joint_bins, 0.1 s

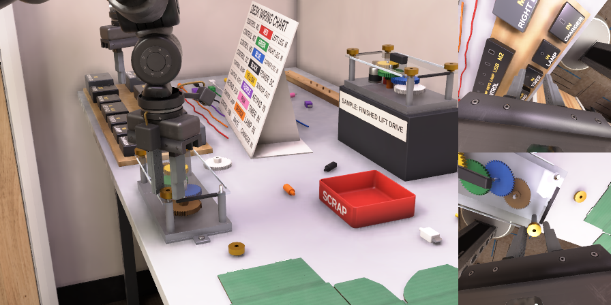R joints -56 132 47 131 -64 6 129, 407 -338 891, 0 0 -100, 60 -80 0, 32. L joints 119 29 -111 125 -70 17 -66, 433 192 954, 0 0 -100, -94 -33 0, 35. Torso joints 656. Base. Camera 251 -1207 1272, 27 90 -35, 95 -30 -3

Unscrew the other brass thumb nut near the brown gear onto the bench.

127 127 130 128 126 128 149 73 129 128 128 128 128 129 128 81 127 128 128 128
